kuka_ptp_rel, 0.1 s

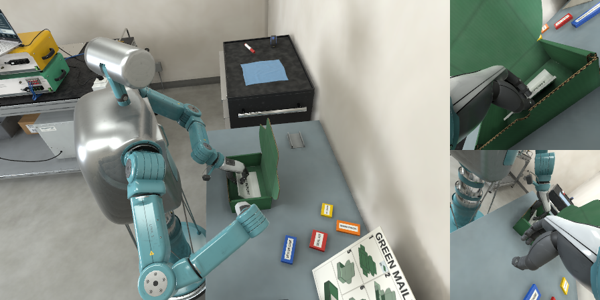R joints 154 120 -144 121 -79 86 119, 290 -378 117, 0 0 -100, 26 97 0, 44, tips 15 18 124, 21 76 125, 4 76 125. L joints 55 -4 -89 100 6 -91 77, 375 -142 44, 13 -4 -99, -94 31 -14, 5, tips 16 -35 125, 21 -55 125, 4 -56 125. Torso joints 340. Base. Camera 113 -855 988, 21 68 -70, 92 -38 -9

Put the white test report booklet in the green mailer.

R: PTP_REL {A1 -0.03, A2 0.03, A3 0.05, A4 0.07, A5 -0.01, A6 0.02, A7 0.03}
R: GRIP(43.5)
L: PTP_REL {A1 -0.04, A2 -0.60, A3 0.79, A4 -2.04, A5 1.84, A6 0.64, A7 -1.18}
L: GRIP(0.0)
L: SET_index({index_x 0.3, index_y -1.1, index_z 0.1})
